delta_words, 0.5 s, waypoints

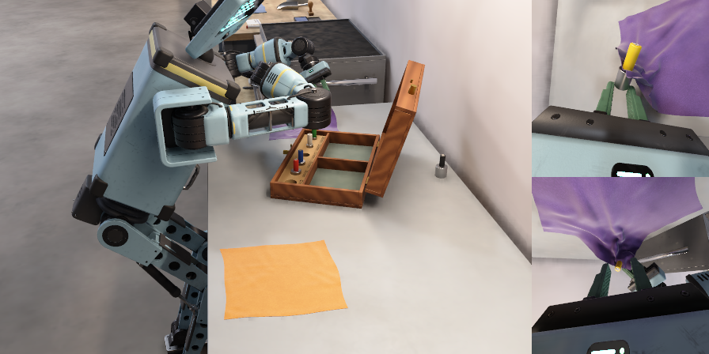R 94 691 1887, 57 59 57, -75 9 66, 36. L 186 732 1986, 34 74 -58, -86 49 13, 23. Base. Camera 794, -2 47 88, 100 4 0

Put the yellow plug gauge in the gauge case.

R right 32 up 16 away 20 tipaway 7 ccw 1 tipright 8 L right 4 up 3 near 4 tipnear 13 cw 6 tipleft 4 close 10 B500500500
